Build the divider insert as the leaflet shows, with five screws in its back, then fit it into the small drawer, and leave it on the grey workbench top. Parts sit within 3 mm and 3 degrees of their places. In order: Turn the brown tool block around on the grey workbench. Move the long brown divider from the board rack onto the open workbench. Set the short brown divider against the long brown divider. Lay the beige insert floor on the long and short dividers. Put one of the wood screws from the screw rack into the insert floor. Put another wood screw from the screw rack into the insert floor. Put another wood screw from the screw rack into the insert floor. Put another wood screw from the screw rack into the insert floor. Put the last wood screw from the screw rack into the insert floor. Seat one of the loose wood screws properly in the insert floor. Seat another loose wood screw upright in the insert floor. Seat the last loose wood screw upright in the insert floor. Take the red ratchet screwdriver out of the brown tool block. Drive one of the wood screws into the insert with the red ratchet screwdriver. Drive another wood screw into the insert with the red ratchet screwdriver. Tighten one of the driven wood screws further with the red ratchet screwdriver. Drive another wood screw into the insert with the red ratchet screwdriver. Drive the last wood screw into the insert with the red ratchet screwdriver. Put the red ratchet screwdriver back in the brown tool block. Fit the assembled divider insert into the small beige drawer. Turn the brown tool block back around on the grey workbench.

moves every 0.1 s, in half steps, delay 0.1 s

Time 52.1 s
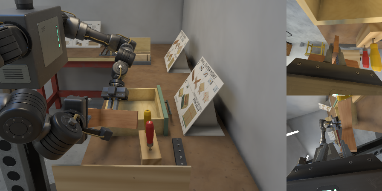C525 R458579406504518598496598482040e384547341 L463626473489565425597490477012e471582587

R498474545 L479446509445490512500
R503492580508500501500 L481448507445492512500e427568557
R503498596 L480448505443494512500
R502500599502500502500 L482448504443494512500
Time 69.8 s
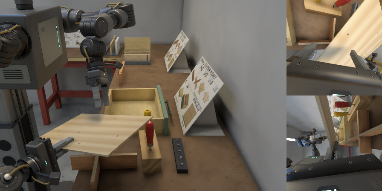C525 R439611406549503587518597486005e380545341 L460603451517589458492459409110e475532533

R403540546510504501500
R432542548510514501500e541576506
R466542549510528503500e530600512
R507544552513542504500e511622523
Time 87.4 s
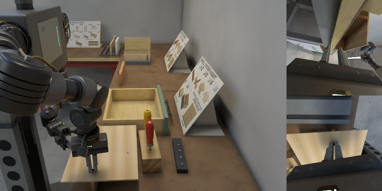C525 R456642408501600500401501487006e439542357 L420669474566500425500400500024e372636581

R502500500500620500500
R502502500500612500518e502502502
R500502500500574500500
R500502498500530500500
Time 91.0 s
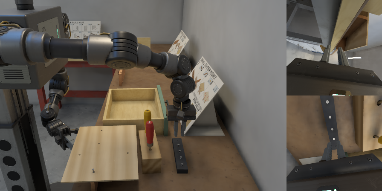C525 R535644460499600500400499493016e481547439 L420669474566500425500400500024e372636581

R500538498
R500524498
hold
hold
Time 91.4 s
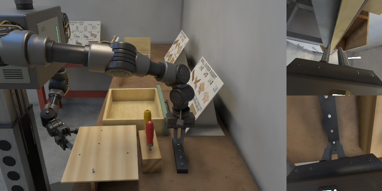C525 R535651460500600500400500493016e480556443 L420669474566500425500400499024e372636581

hold
hold
hold
hold
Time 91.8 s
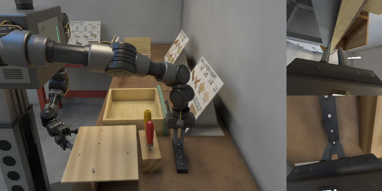C525 R535651460500600500400500493016e480556443 L420669474566500425500400500024e372636581

R500502498
hold
hold
hold
R500506500
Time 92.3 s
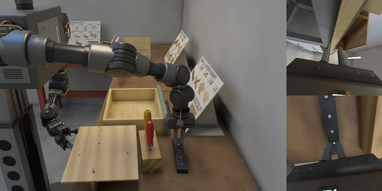C525 R535651460500600500400500493016e480556443 L420669474566500425500400500024e372636581

R502512502
R502518502
R502518502
R500512500
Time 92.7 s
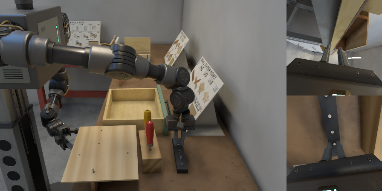C525 R535654460500600500400500493016e479559445 L420669474566500425500400500024e372636581

hold
hold
R500500500500500500484
hold
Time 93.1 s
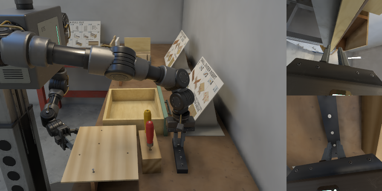C525 R535655460500600500400500493016e479560446 L420669474566500425500400500024e372636581

hold
hold
hold
hold
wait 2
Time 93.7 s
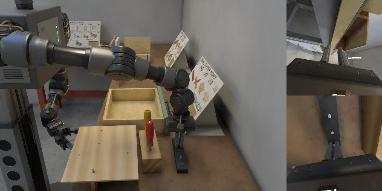C525 R535655460500600500400500493007e479560446 L420669474566500425500400500024e372636581

R498472502
R496444503
R485420510500498500500
R469412521502496502500
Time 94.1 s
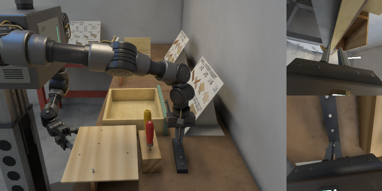C525 R535648460501600500400501493007e480556443 L420669474566500425500400500024e372636581

R451404539502494502500
R437402553502490502500e498416458
R421406557502484502500e495420462
R410418551503476504500e491430463
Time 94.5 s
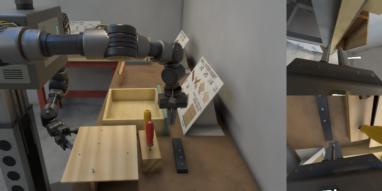C525 R525629468501600501401501488007e481540432 L420669474566500425500400500024e372636581

R394440539505462505500
R380464525505452507500
R368492512503450506500
R365512505500454502500
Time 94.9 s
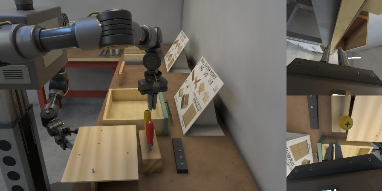C525 R504618475498600504407500462007e479529423 L420669474566500425500400500024e372636581

R360526493498460500500e496508472
R361530485498464500500e498508482
R360532481498466500500
R362530483498468498500
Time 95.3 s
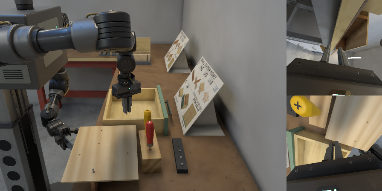C525 R477623474499600502421500439007e478529417 L420669474566500425500400500024e372636581

R381532486496472499500
R404538491496478501500
R441542496498486500500
R469540498500492500500
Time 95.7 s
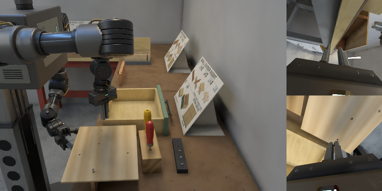C525 R455630471500600500433500426007e479534421 L420669474566500425500400500024e372636581

R490530499
R496518501
hold
hold
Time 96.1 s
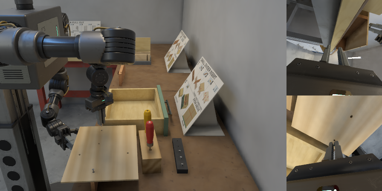C525 R453635471500600500435500424007e480541423 L420669474566501425500400499024e372636581

R500500500
hold
hold
R498508498
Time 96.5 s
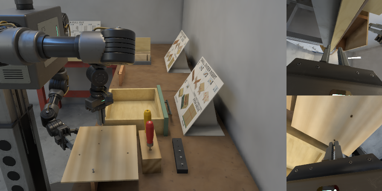C525 R453635471500600500435500424007e480541423 L420669474566500425500400500024e372636581

R496516499
R496516501
R498512500
R500512500
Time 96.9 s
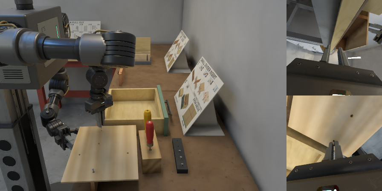C525 R452637471500600500435500424007e480543424 L420669474566500425500400500024e372636581

R500516500
R500518502
R500516502
R500510502
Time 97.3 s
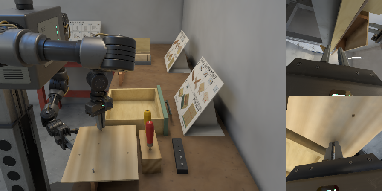C525 R452641471500600500435500424007e480546424 L420669474566500425500400500024e372636581

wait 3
R500502500
R500500502
R498500502
hold
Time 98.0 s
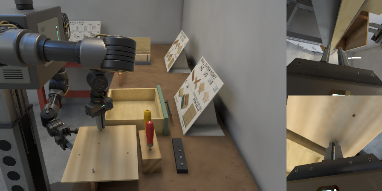C525 R453641472500600500435500424007e480547424 L420669474566500425500400500024e372636581

R496500501
R496500501
R498500498
hold
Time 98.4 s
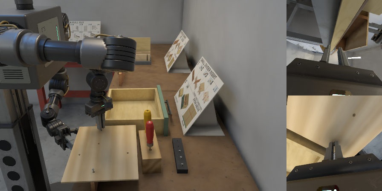C525 R452641472500600500434500424007e480547424 L420669474566500425500400500024e372636581

R502500498
R504498499
R502500502
hold
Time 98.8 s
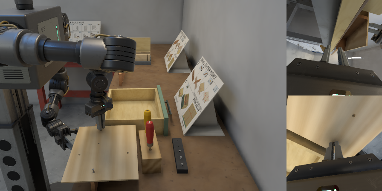C525 R452641471500600500435500424007e480547424 L420669474566500425500400500024e372636581

R498500502
R498498500
R498500498
R500502498
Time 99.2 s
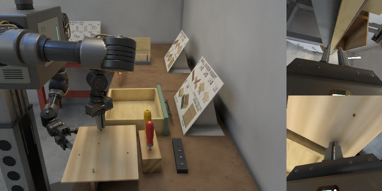C525 R452641472500600500435500424007e480547424 L420669474566500425500400500024e372636581

R500504498
R500506500
hold
hold
R502502500
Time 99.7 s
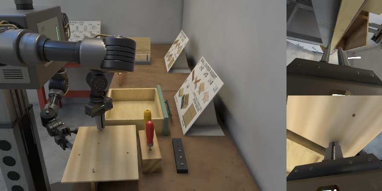C525 R452641472500600500435500424007e480547424 L420669474566500425500400500024e372636581

R502498500
hold
R498500502
R496502501
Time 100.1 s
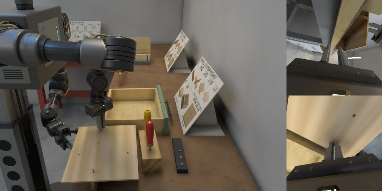C525 R452641472500600500435500424007e480547424 L420669474566500425500400500024e372636581

R496500499
R497500496e500494500
R501502496
hold
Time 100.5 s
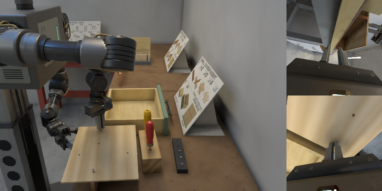C525 R452641471500600500435500424007e480547424 L420669474566500425500400500024e372636581

R504500501
hold
R501502504
R497500505
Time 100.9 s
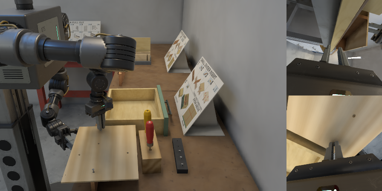C525 R452641471500600500435500424007e480546424 L420669474566500425500400500024e372636581

R494500503
R496500499
R499502494
R501504496
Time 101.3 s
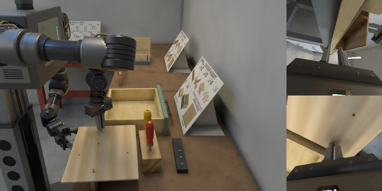C525 R452641472500600500435500424007e480546425 L420669474566500425500400500024e372636581

R502506498
R502508500498500500500
hold
hold
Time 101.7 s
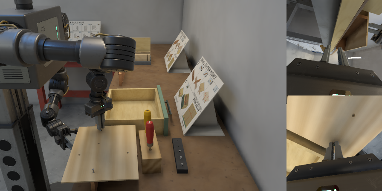C525 R452641471500600500435500424007e480546424 L420669474566500425500400500024e372636581

R502504500
R504502499
R502502502
R501502504
R498502502
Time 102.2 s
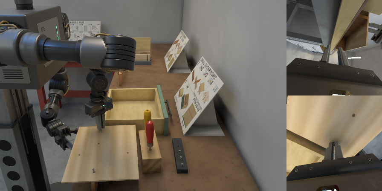C525 R452641471500600500435500424007e480546424 L420669474566500425500400500024e372636581

R498500500
R497500496
R499502494
R503502495
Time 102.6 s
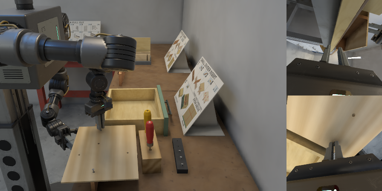C525 R452641472500600500435500424007e480546425 L420669474566500425500400500024e372636581

R508502499
R506502503
R503502506
R497502505
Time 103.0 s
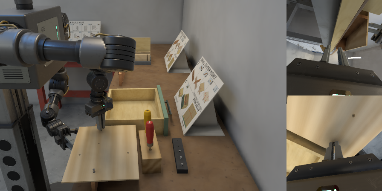C525 R452641471499600500435499424007e480546424 L420669474566500425500400500024e372636581

R494500503
R494500499
R497502494
R501504496
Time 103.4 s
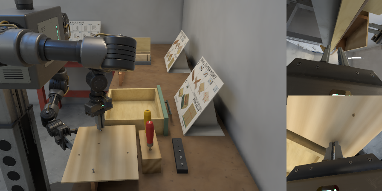C525 R452641472500600500435500424007e480546425 L420669474566500425500400500024e372636581

R504506499
R504508501
hold
hold
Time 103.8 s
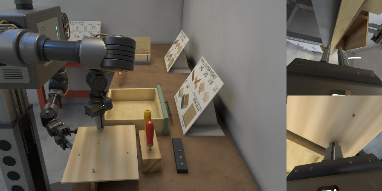C525 R452641471500600500435500424007e480547424 L420669474566500425500400500024e372636581

hold
hold
R502506500
R502504502
hold
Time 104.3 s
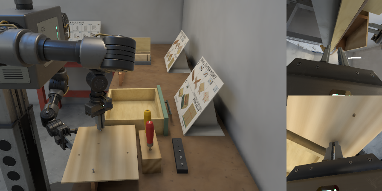C525 R452641472500600500435500424007e480547424 L420669474566500425500400500024e372636581

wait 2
R502506502
hold
R502506502500526500500
R502506502500570500500
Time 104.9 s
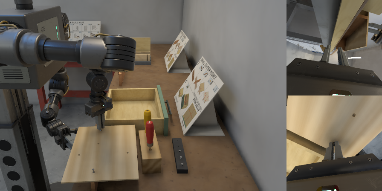C525 R452641472500600500435499424007e480546425 L420669474566500425500400500024e372636581

R502506502500604500500e500506498
R500506500500618498500
R500504500500622498500
R500504502500622500500e499502504
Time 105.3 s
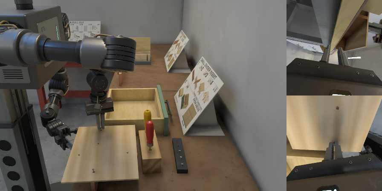C525 R452641472500600500403499474006e480547425 L420669474566500425500400500024e372636581

R500504502500596500518
R500504502500554500500
hold
hold
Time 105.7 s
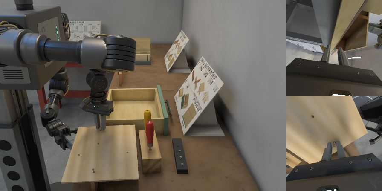C525 R452641472500600499407500536023e480547425 L420669474566500425500400500024e372636581

R500490500
R502474500
R502466500
R500472500e500466502
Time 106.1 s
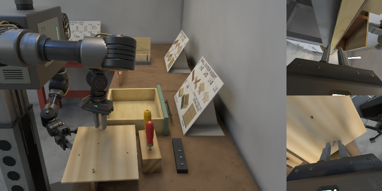C525 R452639472500600500407500538024e480545425 L420669474566500425500400500024e372636581

R500484500e501472504
Re501482504
hold
hold
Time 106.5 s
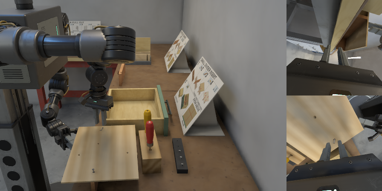C525 R452635472500600500407500537024e480540426 L420669474566500425500400500024e372636581

hold
R517474506502498500492
R536448511502496500500
R565434517504494499500
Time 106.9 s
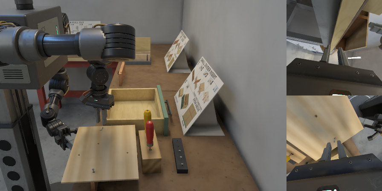C525 R454632473500600500407500537017e480538425 L420669474566500425500400500024e372636581

R586436520504492499500
R608438523506490499500
R621440528508490497500e489456481
R626444523508490497500e491460493
